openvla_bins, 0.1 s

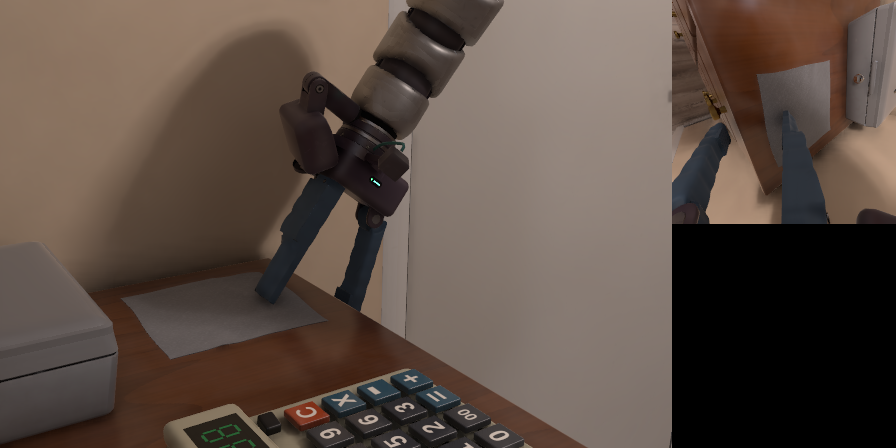R -69 73 818, -52 85 -6, -68 -46 -57, 93. Camera 313, 0 -96 -28

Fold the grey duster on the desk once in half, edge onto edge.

137 128 129 125 126 133 176
